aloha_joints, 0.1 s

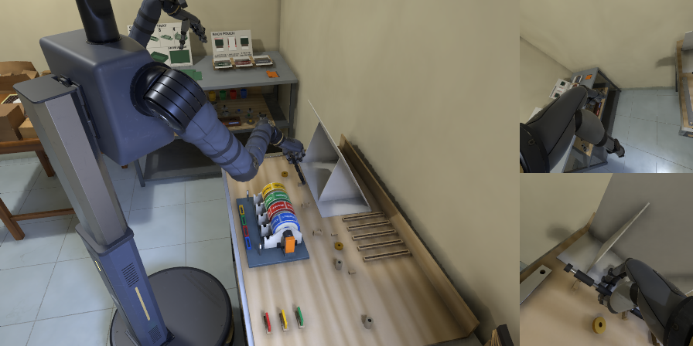R joints 30 4 -38 62 -23 -71 77, 631 -159 65, 11 -9 -99, 79 -60 14, 8, tips 15 34 124, 24 56 125, 6 57 125, -10 42 57, -22 42 51. L joints 52 39 -13 115 46 -115 27, 528 295 481, 0 0 -100, -100 0 0, 96, tips 15 12 123, 21 -106 124, 4 -106 125, -13 -107 122, -28 -104 102. Torso joints 848. Base. Camera -305 -808 891, 58 53 -62, 67 -75 -1
[0.909, 0.680, -0.219, 2.003, 0.801, -2.011, 0.479, 1.00, 0.015, 0.012, 0.123, 0.021, -0.106, 0.124, 0.004, -0.106, 0.125, -0.013, -0.107, 0.122, -0.028, -0.104, 0.102, 0.528, 0.078, -0.658, 1.080, -0.396, -1.236, 1.353, 0.08, 0.015, 0.034, 0.124, 0.024, 0.056, 0.125, 0.006, 0.057, 0.125, -0.010, 0.042, 0.057, -0.022, 0.042, 0.051, 0.848, 0.000, 0.000, 0.000]

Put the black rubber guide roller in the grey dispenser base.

[0.909, 0.680, -0.219, 2.003, 0.800, -2.011, 0.479, 1.00, 0.015, 0.012, 0.123, 0.021, -0.106, 0.124, 0.004, -0.106, 0.125, -0.013, -0.107, 0.122, -0.028, -0.104, 0.102, 0.527, 0.080, -0.655, 1.096, -0.393, -1.249, 1.342, 0.00, 0.017, 0.051, 0.118, 0.021, 0.047, 0.122, 0.005, 0.048, 0.121, -0.011, 0.042, 0.056, -0.021, 0.042, 0.051, 0.848, 0.000, 0.000, 0.000]
